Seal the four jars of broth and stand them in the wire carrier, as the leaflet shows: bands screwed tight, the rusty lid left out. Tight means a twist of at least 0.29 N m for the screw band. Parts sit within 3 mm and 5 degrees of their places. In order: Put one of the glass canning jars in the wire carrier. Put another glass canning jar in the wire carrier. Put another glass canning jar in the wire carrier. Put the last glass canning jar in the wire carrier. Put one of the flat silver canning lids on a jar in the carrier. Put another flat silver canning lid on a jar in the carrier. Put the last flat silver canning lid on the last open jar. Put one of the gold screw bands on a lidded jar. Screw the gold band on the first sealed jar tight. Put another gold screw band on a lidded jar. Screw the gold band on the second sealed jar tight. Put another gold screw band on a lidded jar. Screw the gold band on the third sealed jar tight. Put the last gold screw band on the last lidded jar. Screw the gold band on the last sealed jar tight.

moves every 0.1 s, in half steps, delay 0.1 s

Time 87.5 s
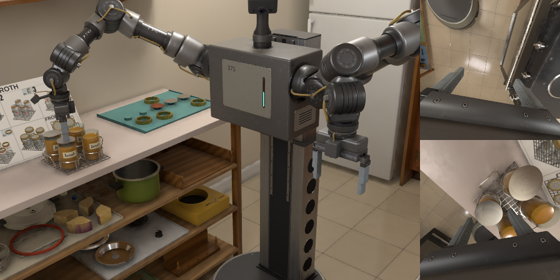C523 R365666666500600500469500595076e407569707 L573644520500600500571500429110e624560552

R540490584
R547498599500500498504
R552502604
R552504604
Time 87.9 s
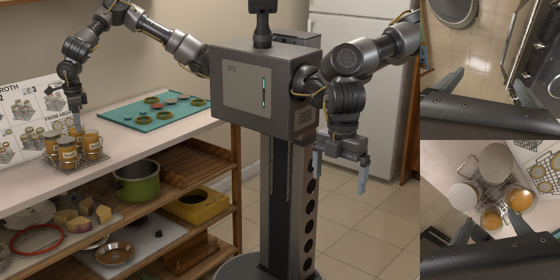C523 R373665683500600499469501595076e410565723 L573644520500600500571500429110e624560552

R552506606502500500500
R550508606
R548510606
R546512607
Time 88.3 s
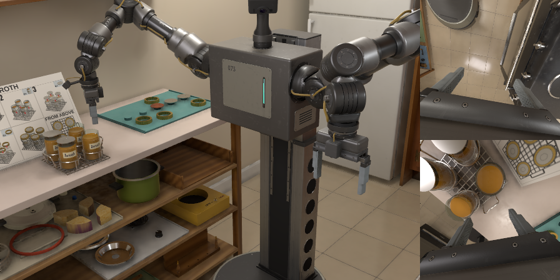C523 R384666704500600499469500595080e416567746 L573644520500600500571500429110e624560552

R548512604
R550512602502500500503
R552512602
R552514606
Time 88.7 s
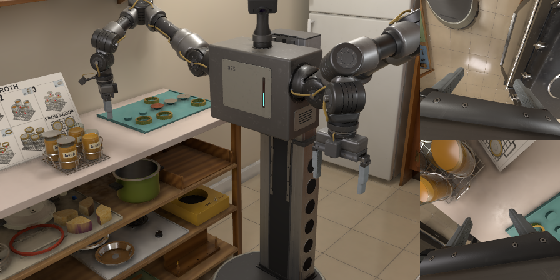C523 R393668724500600499469501595083e427573767 L573644520500600500571500429110e624560552

R550514606502502500497
R550514606
R550514606
R550514606
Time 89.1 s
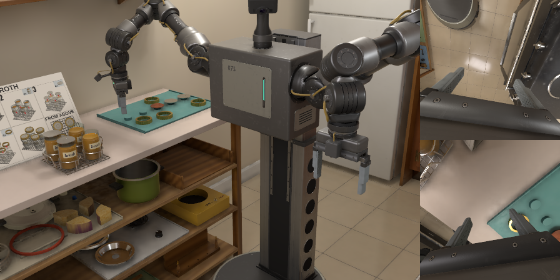C523 R403672745500600500469500595080e442570779 L573644520500600500571500429110e624560552

R548514604
R548516604
R548518604
R548518604
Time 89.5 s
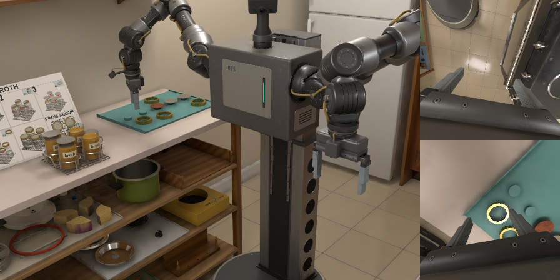C523 R413675766500600500469500595080e457567785 L573644520500600500571500429110e624560552

R548516603
R550516604
R550516606
R550518606
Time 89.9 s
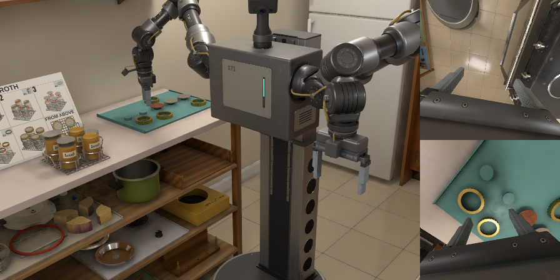C523 R423678787500600500469500595080e469567789 L573644520500600500571500429110e624560552

R550518604
R550516604e536518515
R550516602e532522516
R547518601e524524516
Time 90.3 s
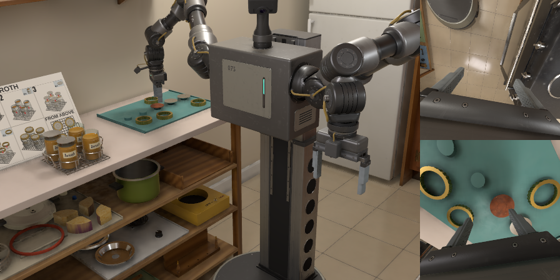C523 R433682808500600500469500595080e477569792 L573644520500600500571500429110e624560552

R547518599e515524515
R539516582e509524513
R531512561e506518509
R518506537e503512505
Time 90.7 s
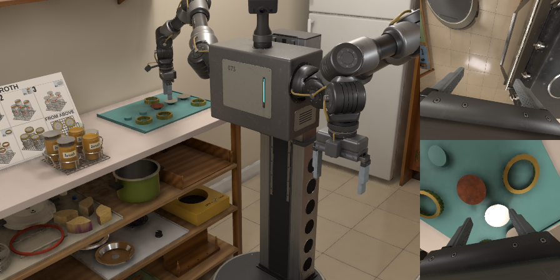C523 R442685826500600500469500595080e481574795 L573644520500600500571500429110e624560552

hold
R503500504
hold
hold
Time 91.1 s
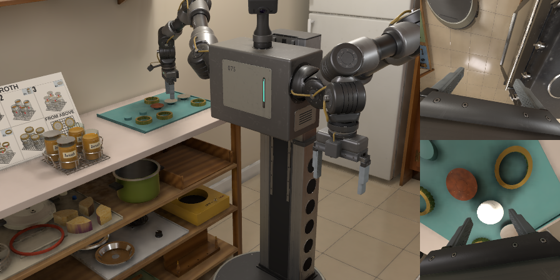C523 R444686829500600500469500595080e481575796 L573644520500600500571500429110e624560552

R498512500
R498524502
R500532502
R500528502
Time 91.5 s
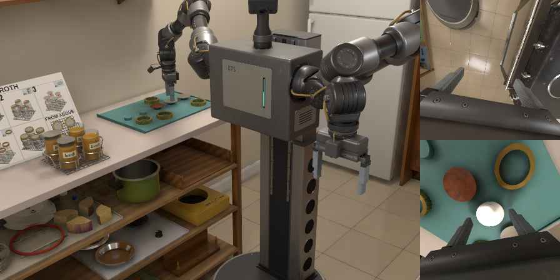C523 R444689829500600500470500595080e481577796 L573644520500600500571500429110e624560552

R500518500
hold
hold
R500498500500500500482
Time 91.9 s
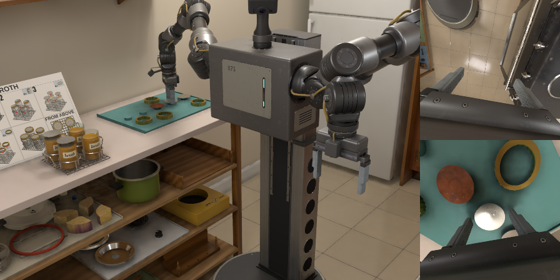C523 R444692829500600500470500595080e480580797 L573644520500600500571500429110e624560552

hold
hold
hold
R500498500
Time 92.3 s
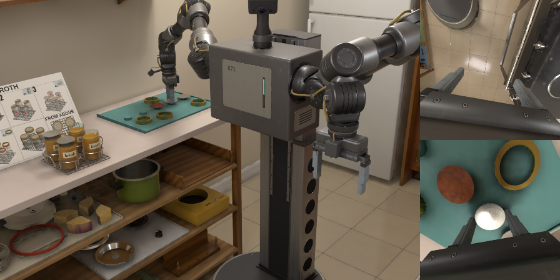C523 R444692829500600500470500595064e480580797 L573644520500600500571500429110e624560552

R500488500
R500474500
R500458500
R502448500
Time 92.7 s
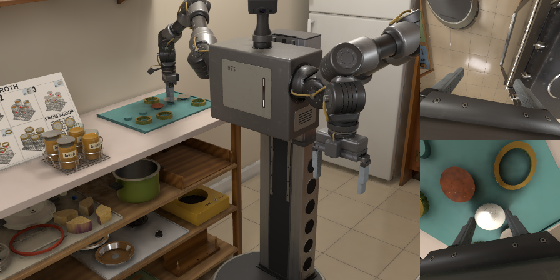C523 R444689830500600500470500595064e480578797 L573644520500600500571500429110e624560552

R502454500
R502466500
R500482500
R500494500
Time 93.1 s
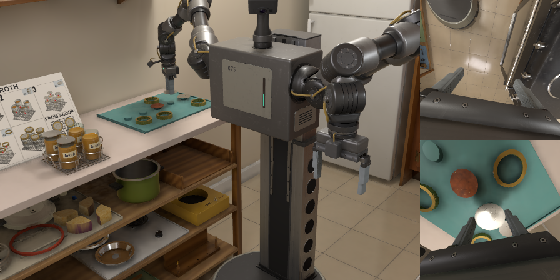C523 R444680829500600500470500595064e482572794 L573644520500600500571500429110e624560552

hold
hold
hold
R490496484
R477494466
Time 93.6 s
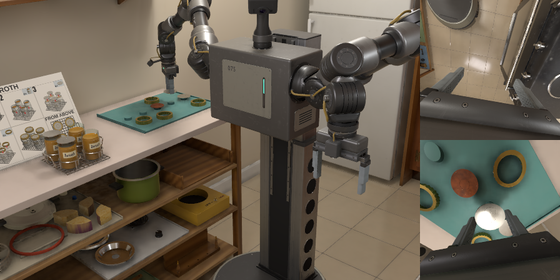C523 R444680829500600500470500595064e482571794 L573644520500600500571500429110e624560552

R461490439e492486491
R451488418e485484489
R443484403e479480486
R441484402e471482486
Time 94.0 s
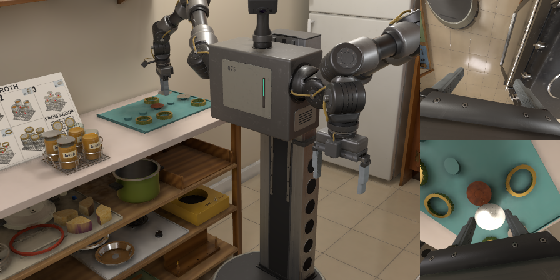C523 R437678819500600500470500595064e480568792 L573644520500600500571500429110e624560552

R439484400e465486487
R439486400
R439484400
R437484401
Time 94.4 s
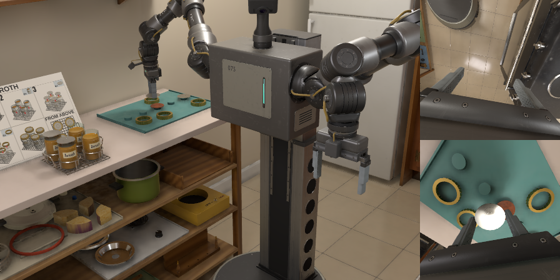C523 R425675799500600501470499595064e473565789 L573644520500600500571500429110e624560552

R439484400
R439484402
R439484402
R439486402
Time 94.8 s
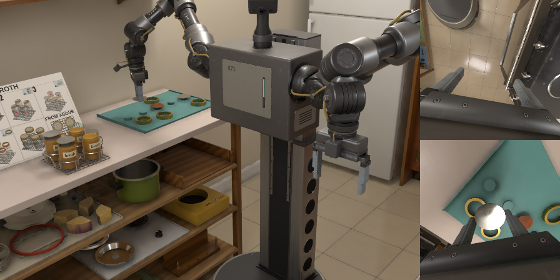C523 R413672779500600501470499595064e462564785 L573644520500600500571500429110e624560552

R439486400
R441486402
R441484400
R441484400
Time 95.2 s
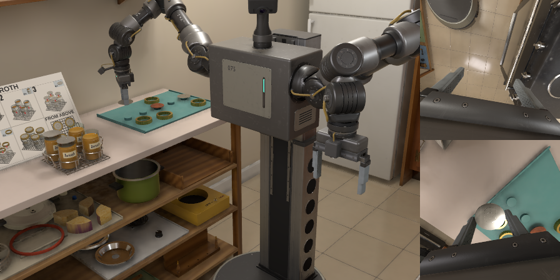C523 R401669759500600500470500595064e449565780 L573644520500600500571500429110e624560552

R438484398
R438484398
R439486400
R439486400
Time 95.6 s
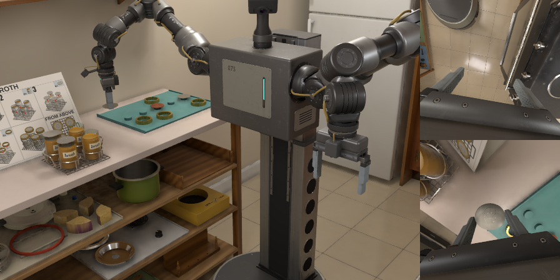C523 R388666739500600500470500595064e434568771 L573644520500600500571500429110e624560552

R440484406
R443484412
R457486429
R471492451
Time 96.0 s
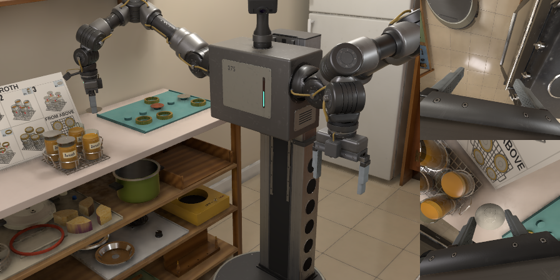C523 R376663720500600501470499595064e421568756 L572644520500600500571500429110e624560552

R485494475
hold
hold
hold
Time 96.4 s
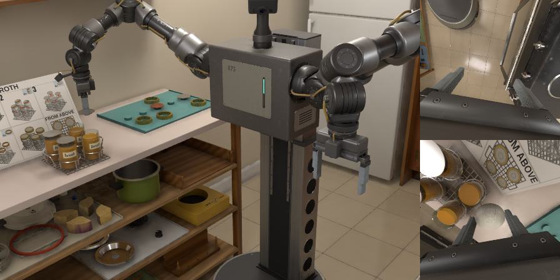C523 R372662714500600500470500595064e418567749 L573644520500600500571500429110e624560552

hold
R491504486
R481510469
R469518449
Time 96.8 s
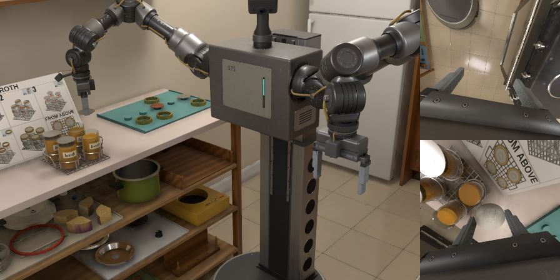C523 R372662713500600500470500595064e418567749 L573644520500600500571500429110e624560552

R463524438
R468526445
R477528460
R488526480
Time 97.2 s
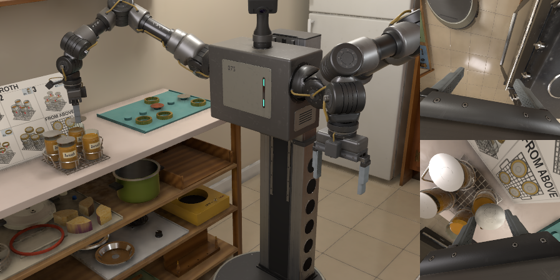C523 R366666702500600501470499595064e411569737 L573644520500600500571500429110e624560552

R495522495
R498512500
hold
hold
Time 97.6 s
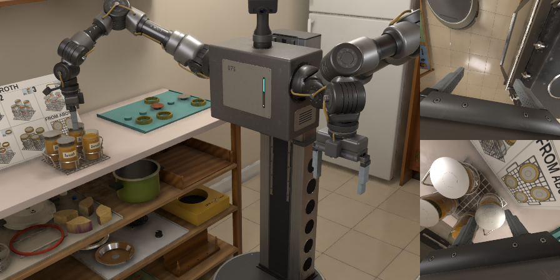C523 R364671700500600500470500595064e409571734 L573644520500600500571500429110e624560552

R502500500500500500512
hold
R500498500
R500496500
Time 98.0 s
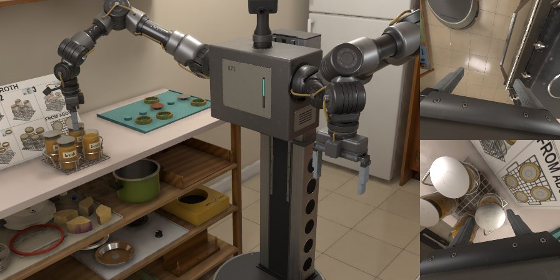C523 R364671700500600500470500595076e409571734 L573644520500600500571500429110e624560552

R500482502
R505468505
R515468521
R529478543
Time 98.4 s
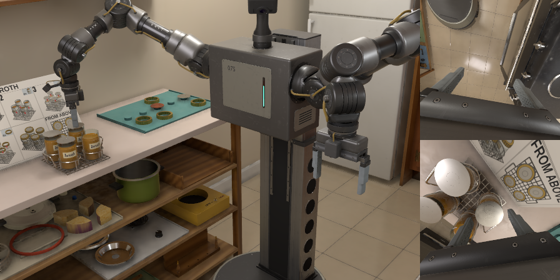C523 R364666700500600500469500595076e410570734 L573644520500600500571500429110e624560552

R543494571
R555502587500500500504
R563510597
R563512599
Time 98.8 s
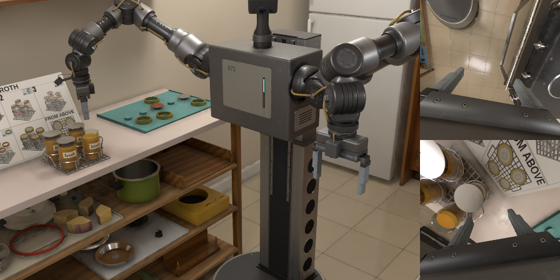C523 R373665715499600500470500595076e416569748 L573644520500600500571500429110e624560552

R565512599
R565514599
R567514598
R566512601
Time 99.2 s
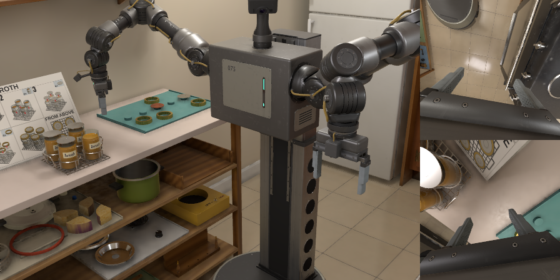C523 R386668734499600500470500595080e428573768 L573644520500600500571500429110e624560552

R566512601
R564514601
R564516601
R563516599
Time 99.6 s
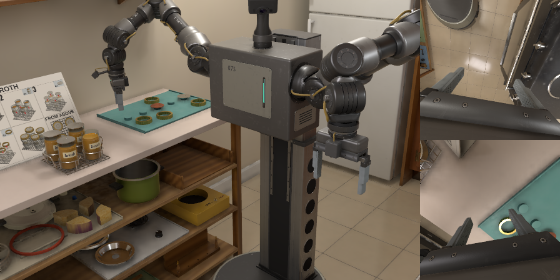C523 R399671754500600500469500595080e444569779 L573644520500600500571500429110e624560552

R563516599
R563516599
R563514599
R563514599
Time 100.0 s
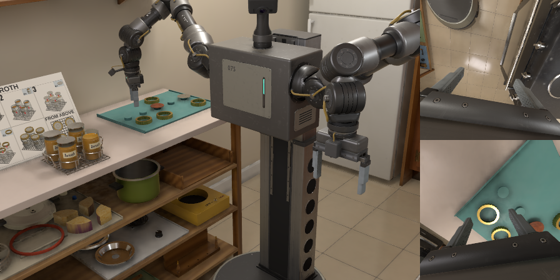C523 R412674774500600500470500595080e459566785 L573644520500600500571500429110e624560552

R563514599
R563514599
R561514600
R561516600
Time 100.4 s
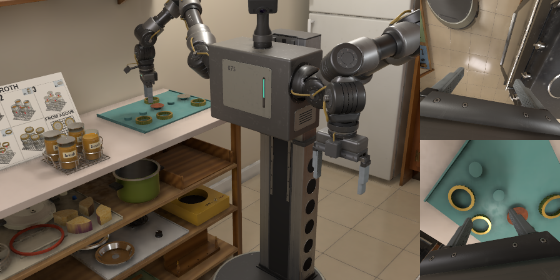C523 R425677794500600500470500595080e471566789 L573644520500600500571500429110e624560552

R563516597
R563516599
R565514597e536522515
R565516599e532526516
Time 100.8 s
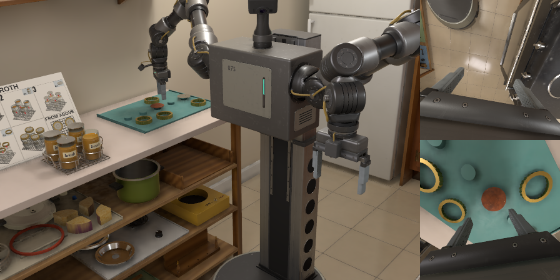C523 R437681813500600500470500595080e479568792 L573644520500600500571500429110e624560552

R565516599e526528517
R563514599e518528517
R560514594e513532516
R559514590e508536517
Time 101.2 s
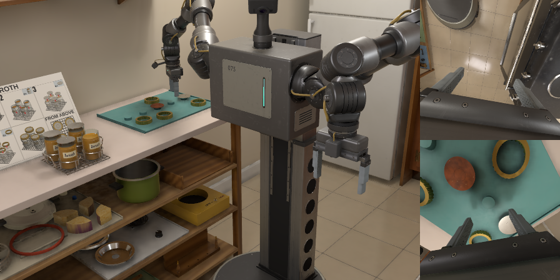C523 R450684833500600500470500595080e485573795 L573644520500600500571500429110e624560552

R545512568e503530514
R532508548e500522510
R513504524e499512504
R504500507e500504502
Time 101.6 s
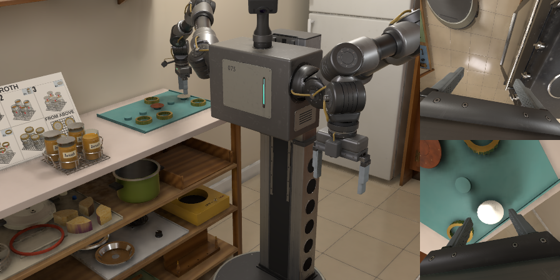C523 R459686846500600500470500595080e486579798 L573644520500600500571500429110e624560552

hold
hold
hold
R500512500
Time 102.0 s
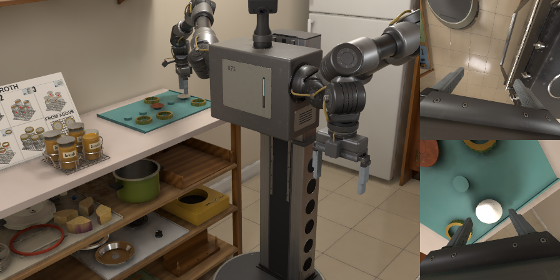C523 R459686846500600500470500595080e486580798 L573644520500600500571500429110e624560552

R500524498
R498532498
R498528498
R500518500
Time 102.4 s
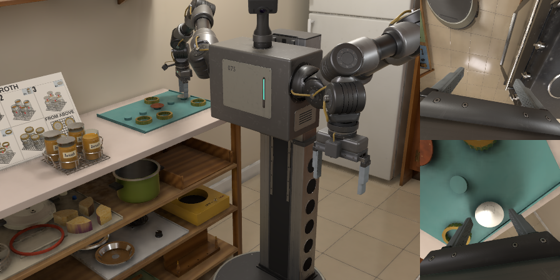C523 R459690846500600500470500595080e486582799 L573644520500600500571500429110e624560552

hold
hold
R500498498500498500482
hold
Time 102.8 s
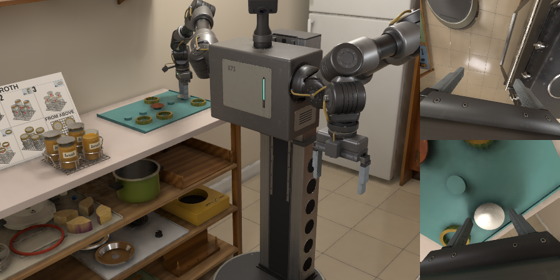C523 R459692846500600500470500595080e486584799 L573644520500600500571500429110e624560552

R500500500
hold
R500498500
R500488500
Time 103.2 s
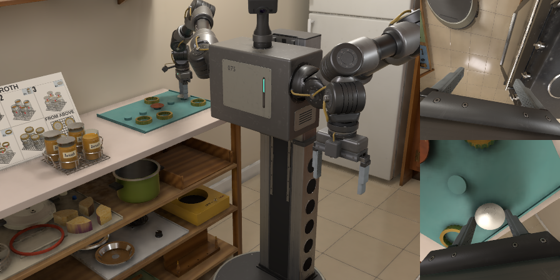C523 R459692846500600500469500595064e486584799 L573644520500600500571500429110e624560552

R500474500
R500458500
R500448500
R500452500
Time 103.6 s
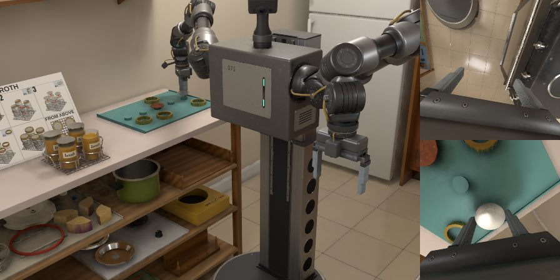C523 R458686846500600500469500595064e486580798 L573644520500600500571500429110e624560552

R500466500
R500482500
hold
hold
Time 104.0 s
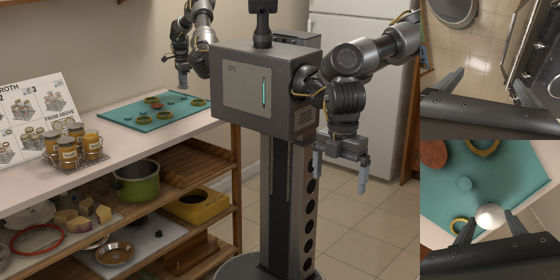C523 R459680846500600500469500595064e486575796 L573644520500600500571500429110e624560552

hold
R490498482
R482496461
R467490431
R459486410e507466482
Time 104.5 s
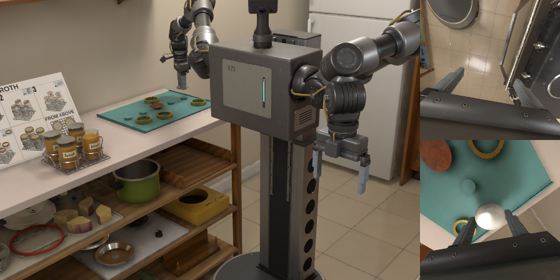C523 R457680842500600500469500595064e486573795 L573644520500600500571500429110e624560552

R450486396e504466481
R452486394e498470482
R449488392e489470484
R450488394e485474485
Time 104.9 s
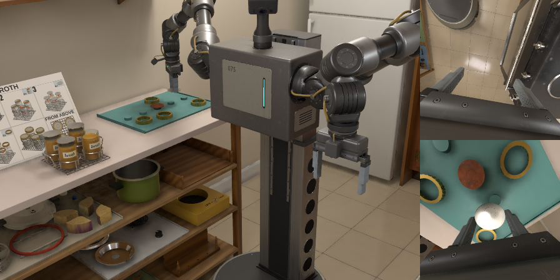C523 R448677823500600501469499595064e487567791 L573644520500600500571500429110e624560552

R449488392
R451486392
R451484390
R449486392
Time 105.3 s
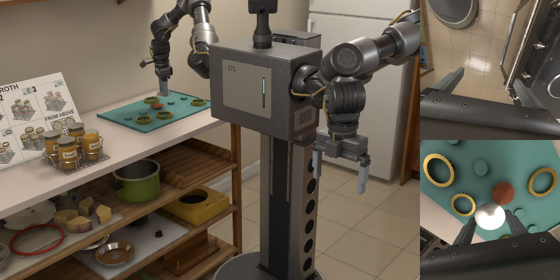C523 R438674802500600501469499595064e483561788 L573644520500600500571500429110e624560552

R449488392
R447490392
R447490392
R447488390
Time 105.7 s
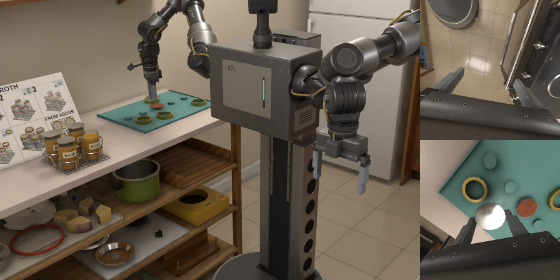C523 R428672780500600501469499595064e473558784 L573644520500600500571500429110e624560552

R447488390
R447488390
R447486390
R449486390
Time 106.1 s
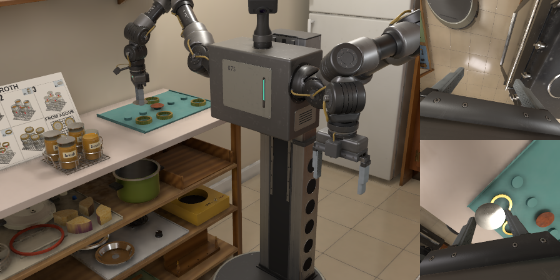C523 R417669758500600501469499595064e458558779 L573644520500600500571500429110e624560552

R449486390
R449486392
R447486392
R449486390
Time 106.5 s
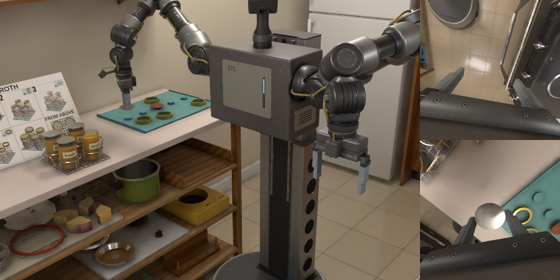C523 R407666736500600501469499595064e443559771 L573644520500600500571500429110e624560552

R449488390
R449488392
R452488394498500500500
R455486399
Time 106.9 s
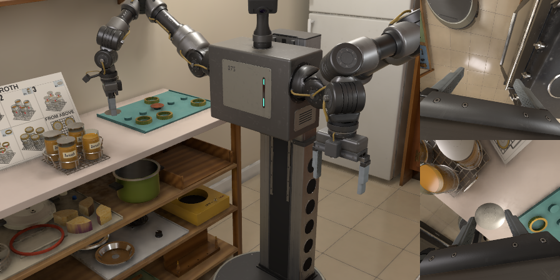C523 R396664715500600501469499595064e428561757 L573644520500600500571500429110e624560552

R465488421
R477492448
R486494472
hold
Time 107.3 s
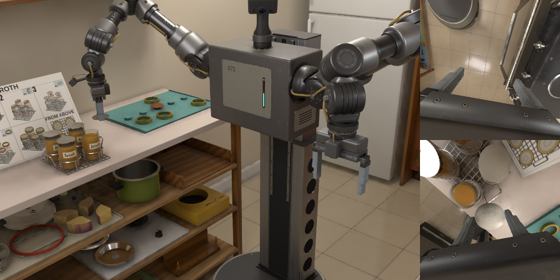C523 R389662698500600501469500595064e420559742 L572644519500600500571500429110e624560552

hold
R500500502
hold
R496502493
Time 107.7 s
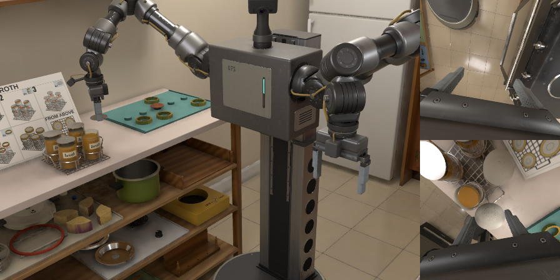C523 R388662697500600500469500595064e420559741 L573644520500600500571500429110e624560552

R489508478
R479514459
R472520442
R473526438
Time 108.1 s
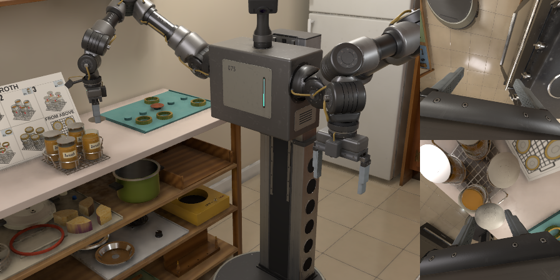C523 R386663693500600500469500595064e418559737 L573644520500600500571500429110e624560552

R477528450
R485528468
R493524487
R500518498
